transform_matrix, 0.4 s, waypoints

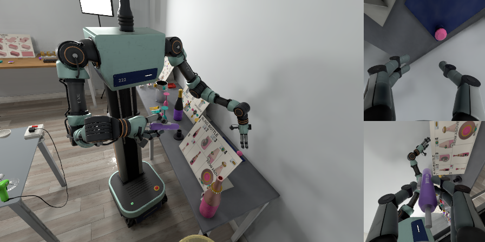R 428 -53 488, 0 94 -34, -19 -34 -92, 27, tips 0 -22 146, 12 21 147, -12 22 147. L 561 500 206, 36 16 -92, -48 88 -3, 60, tips 0 39 146, 12 -37 147, -12 -38 146. Base. Camera 845 -344 899, -58 55 -60, 63 77 10
right matrix: 0.981 -0.193 -0.003 0.428 -0.063 -0.336 0.940 -0.053 -0.182 -0.922 -0.342 0.488; gripper: 0.027; thumb: 0.000 -0.022 0.146; index: 0.012 0.021 0.147; middle: -0.012 0.022 0.147
left matrix: -0.802 -0.480 0.356 0.561 -0.453 0.877 0.162 0.500 -0.390 -0.031 -0.920 0.206; gripper: 0.060; thumb: 0.000 0.039 0.146; index: 0.012 -0.037 0.147; middle: -0.012 -0.038 0.146
base: 0.000 0.000 0.000

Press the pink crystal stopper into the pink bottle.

right gripper: 0.011; thumb: 0.000 -0.017 0.145; index: 0.012 0.016 0.146; middle: -0.012 0.015 0.145
left matrix: -0.787 -0.423 0.449 0.537 -0.368 0.906 0.208 0.548 -0.495 -0.001 -0.869 0.137; index: 0.012 -0.038 0.147
